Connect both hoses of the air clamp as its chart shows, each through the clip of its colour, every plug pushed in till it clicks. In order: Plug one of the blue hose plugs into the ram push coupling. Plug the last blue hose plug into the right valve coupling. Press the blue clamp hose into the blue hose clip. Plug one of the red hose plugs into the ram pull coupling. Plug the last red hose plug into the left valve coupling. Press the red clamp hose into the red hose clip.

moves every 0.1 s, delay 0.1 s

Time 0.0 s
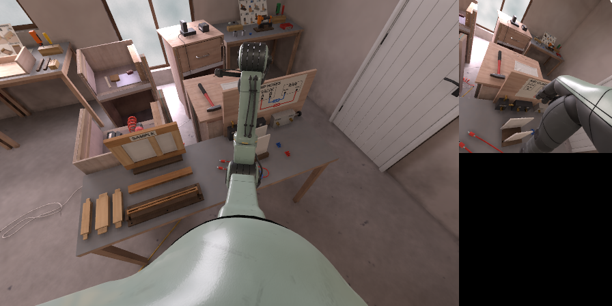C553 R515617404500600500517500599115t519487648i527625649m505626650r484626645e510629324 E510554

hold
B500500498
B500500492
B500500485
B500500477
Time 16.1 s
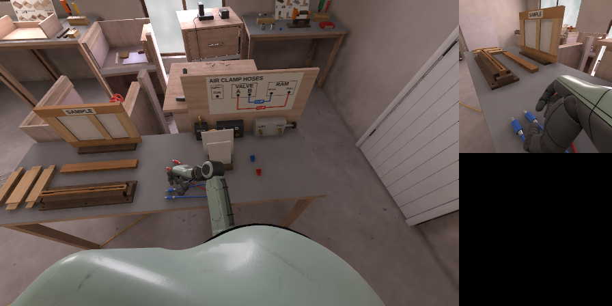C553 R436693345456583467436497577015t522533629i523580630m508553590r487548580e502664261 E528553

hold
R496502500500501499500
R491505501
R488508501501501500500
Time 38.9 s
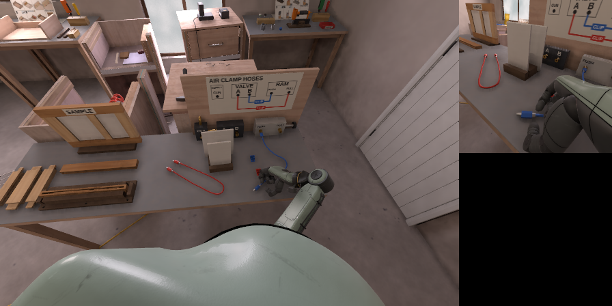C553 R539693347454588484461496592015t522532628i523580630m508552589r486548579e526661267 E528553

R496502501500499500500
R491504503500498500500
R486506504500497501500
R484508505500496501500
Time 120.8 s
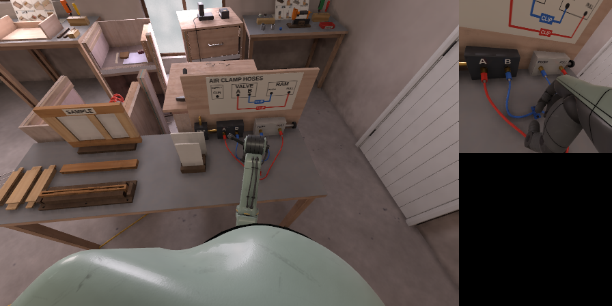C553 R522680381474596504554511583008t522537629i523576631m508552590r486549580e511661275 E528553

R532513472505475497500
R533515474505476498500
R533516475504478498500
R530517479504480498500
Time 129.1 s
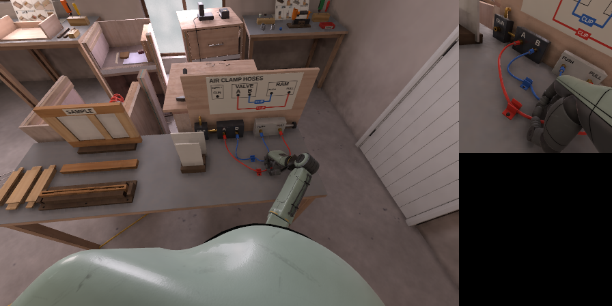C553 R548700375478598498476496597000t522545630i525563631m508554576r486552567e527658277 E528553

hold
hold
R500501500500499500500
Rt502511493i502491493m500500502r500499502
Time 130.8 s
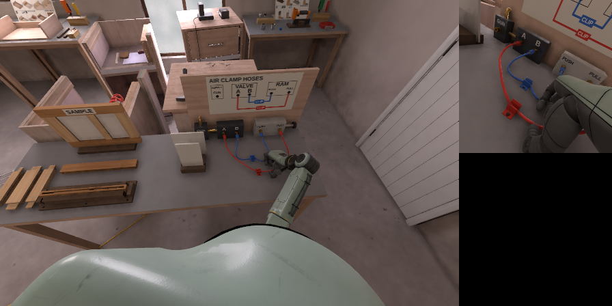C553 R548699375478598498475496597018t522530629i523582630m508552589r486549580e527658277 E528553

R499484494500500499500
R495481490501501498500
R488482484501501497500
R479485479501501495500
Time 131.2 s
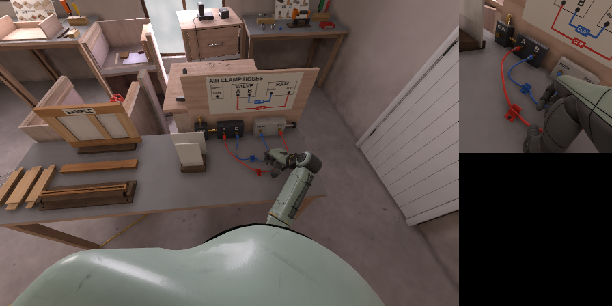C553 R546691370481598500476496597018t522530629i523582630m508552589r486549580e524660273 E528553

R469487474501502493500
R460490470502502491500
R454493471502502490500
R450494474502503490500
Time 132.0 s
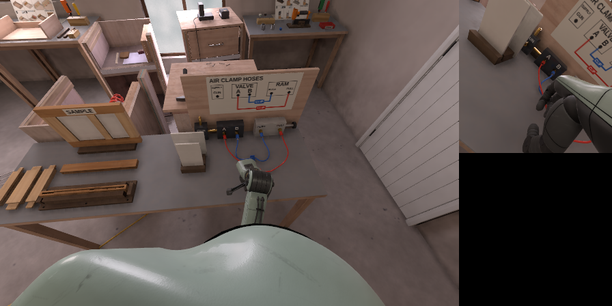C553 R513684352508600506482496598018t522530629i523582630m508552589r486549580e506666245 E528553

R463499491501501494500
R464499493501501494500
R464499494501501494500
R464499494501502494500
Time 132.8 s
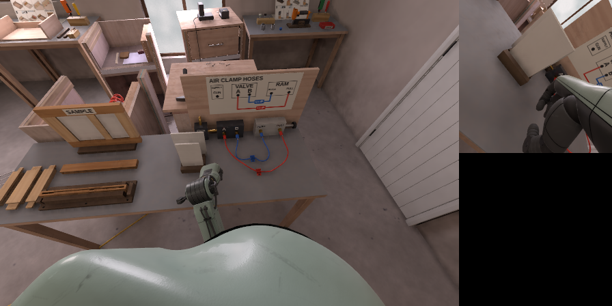C553 R482683346529595509486495599018t522530629i523582630m508552589r486549580e507666241 E528553

R455500502500502492500
R453501504500502492500
R448504510501502491500
R445507516501502490500
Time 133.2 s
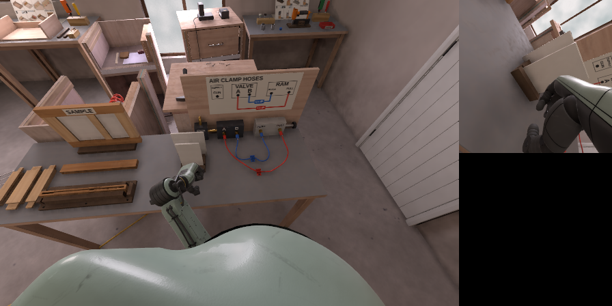C553 R459684349544589509489495599018t522530629i523582630m508552589r486549580e496665256 E528553

R452510522500502491500
R460511526500502493500
R467513529500501494500
R475515535501500496500
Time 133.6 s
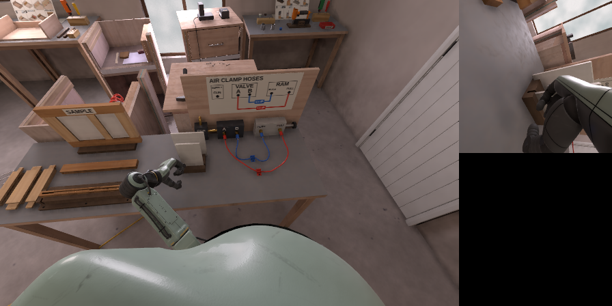C553 R443688358555583507492496600018t522530629i523582630m508552589r486549580e482660266 E528553

R482517539501500498500
R490518538500500499500
R498517534
R502512523
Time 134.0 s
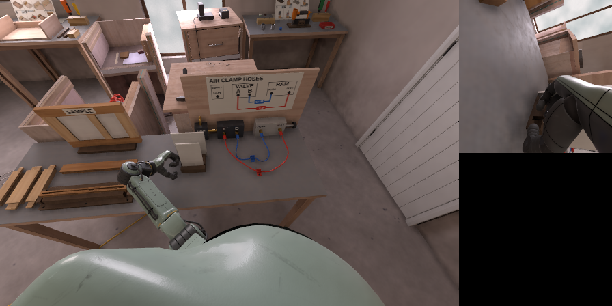C553 R436695374559580507493497600018t522530629i523582630m508552589r486549580e470653279 E528553

R503507512
R502504505
hold
hold
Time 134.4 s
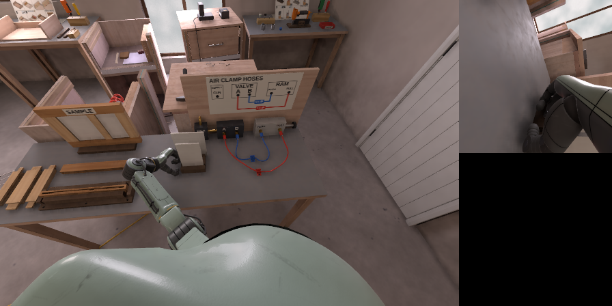C553 R436698379559581507493496600018t522530629i523582630m508552589r486549580e468651283 E528553

hold
hold
hold
R502500501
hold
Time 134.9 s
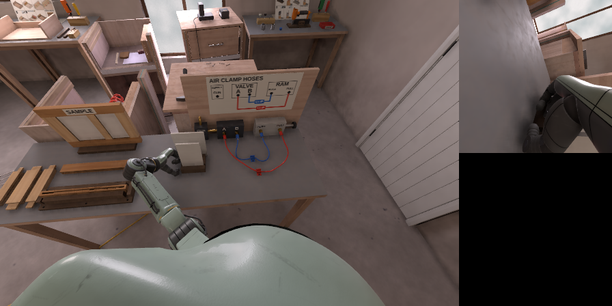C553 R436698379558581508492496600018t522530629i523582630m508552589r486549580e469651283 E528553

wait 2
R501499500
R503499500
R505499501
R507499501
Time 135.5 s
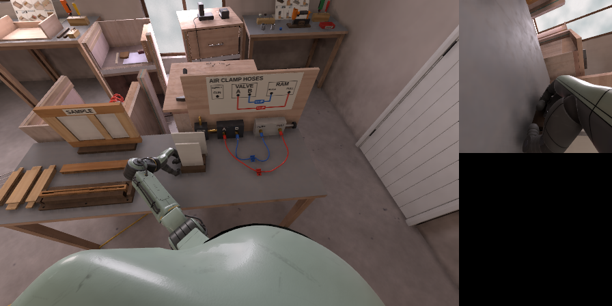C553 R437698379558581508492496600018t522530629i523582630m508552589r486549580e469651283 E528553

R509499501
R512499501
R515499501
R516498501
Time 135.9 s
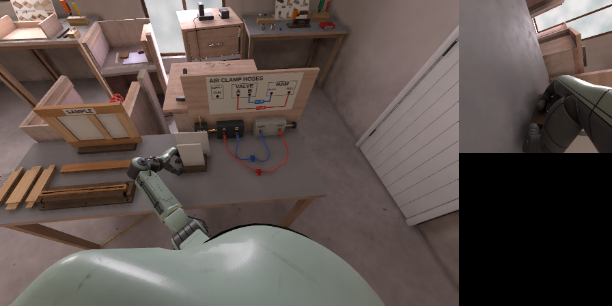C553 R441697379558581508492496600018t522530629i523582630m508552589r486549580e472652282 E528553

R517499500500499500500
R517500500500498500500
R518500500
R518500500500499500500
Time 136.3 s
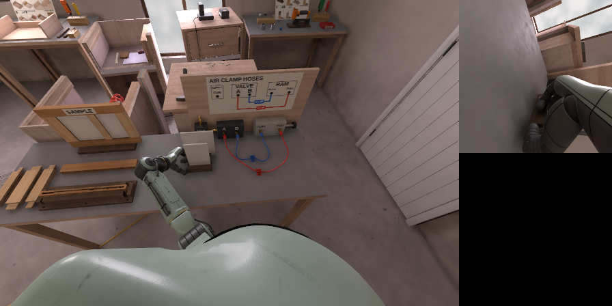C553 R448697380558581508491496600018t522530629i523582630m508552589r486549580e477655279 E528553

R517500500
R517501500500499500500
R517500500
R518500500500499500500i500501501
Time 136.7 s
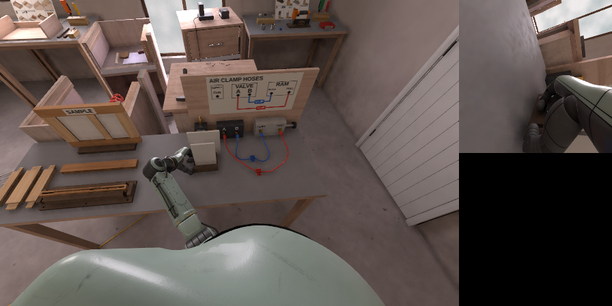C553 R455697380558581509489496599018t522530629i523582630m508552589r486549580e481657277 E528553

R517500500501498500500
R516500499
R514501499
R512501500500499500500
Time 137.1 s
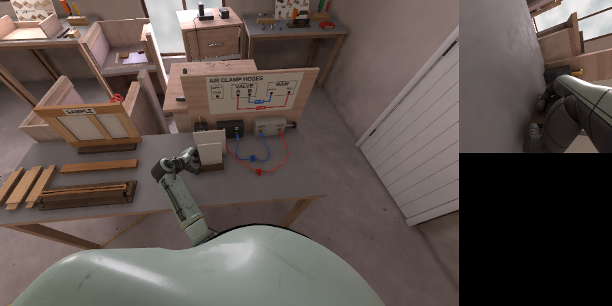C553 R463697380557581511487495599018t522530629i523583631m508552589r486549580e487660273 E528553

R509500500
R507500501r501500500
Ri499500500
hold
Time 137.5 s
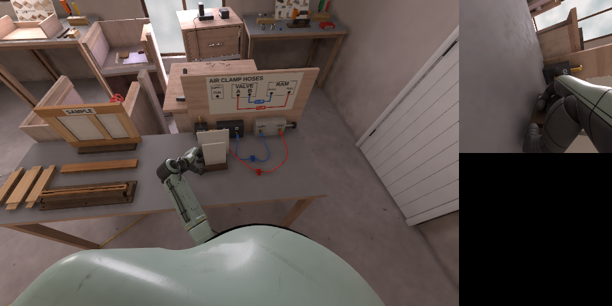C553 R466697380557581512486496599018t522530629i523582631m508552589r486549580e488660272 E528553

hold
Ri500500499
hold
hold
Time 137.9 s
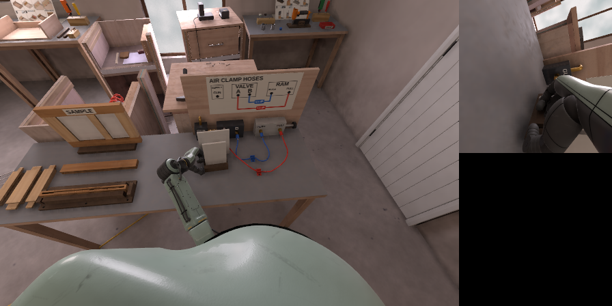C553 R467697380557581512486496599018t522530629i523582631m508552589r487549580e488660272 E528553

hold
hold
R498499500
R494498498i500500501
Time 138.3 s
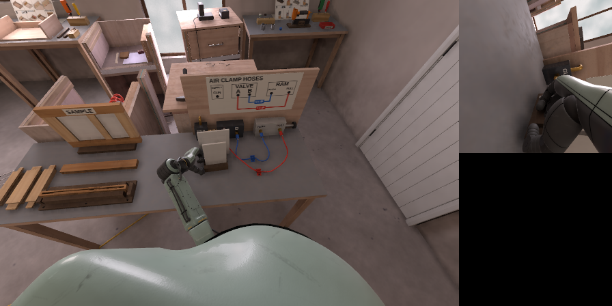C553 R467697380557581512486495599018t522530629i523582630m508552589r487549580e488660272 E528553

R488494495
R484490491
R481485483
R481482477499500501500
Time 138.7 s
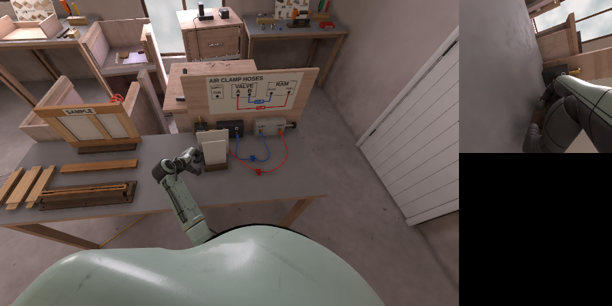C553 R462695378557581512486495599018t522530629i523582631m508552589r487549580e486660272 E528553

R481480472499501504500
R482480470498501507500
R486482471498501509500
R490485475498502510500
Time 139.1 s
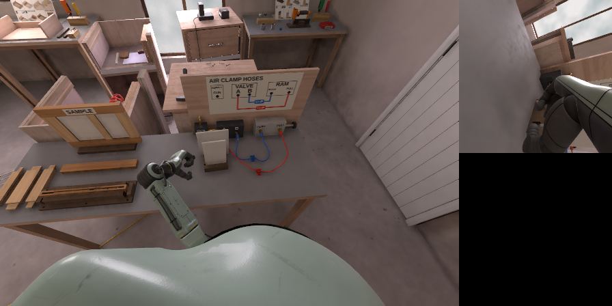C553 R453686366552585511486495599018t522530629i523582631m508552589r487549580e486661268 E528553

R492489482498502508500
R495493489498501505500
R497497494
hold
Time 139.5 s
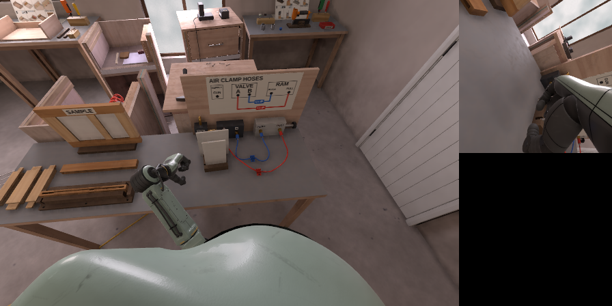C553 R449681358542590509489496599018t522530629i523582631m508552589r487549580e487662265 E528553

hold
hold
hold
hold
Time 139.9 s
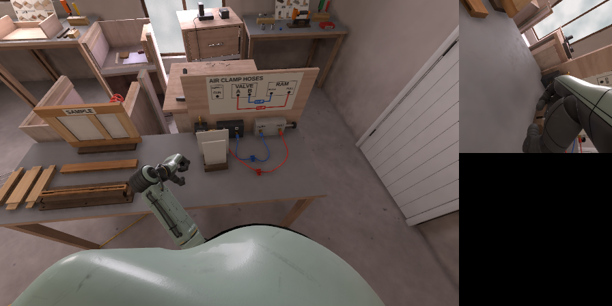C553 R449681357542591508489496599018t522530629i523582631m508552589r487549580e487662265 E528553

hold
hold
hold
hold
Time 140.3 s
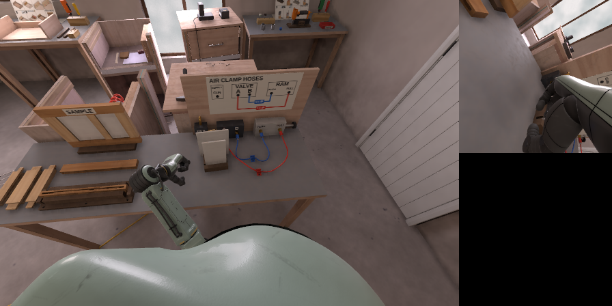C553 R449681357542591508489496599018t522530629i523582631m508552589r487549580e487662265 E528553

done
